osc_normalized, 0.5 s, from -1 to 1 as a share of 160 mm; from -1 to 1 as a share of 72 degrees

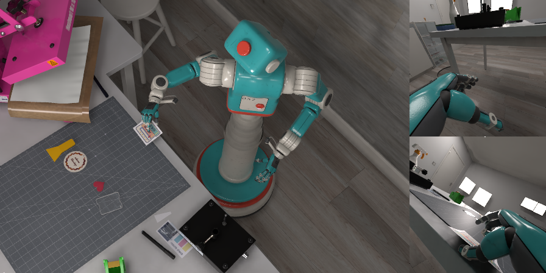R 173 -344 781, 73 12 -67, 66 -40 64, 26, tips 10 6 82, 10 56 83, 4 28 49, -7 27 43, -14 26 39. L 241 46 674, 7 -73 -68, -100 -8 -2, 63, tips 10 8 81, 14 -69 82, 3 -70 83, -8 -70 80, -19 -69 68. Camera 1087 -145 2436, -48 -1 -88, -10 99 5

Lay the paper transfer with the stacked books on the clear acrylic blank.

[-0.004, -0.010, 0.014, 0.000, 0.000, 0.000, 0.16, 0.000, 0.000, 0.000, 0.000, 0.000, 0.000, 0.000, 0.000, 0.000, 0.000, 0.000, 0.000, 0.000, 0.000, 0.000, 0.000, 0.000, 0.000, 0.000, 0.000, 0.000, -1.00, 0.000, 0.000, 0.000, 0.000, 0.000, 0.000, 0.000, 0.000, 0.000, 0.000, 0.000, 0.000, 0.000, 0.000, 0.000]
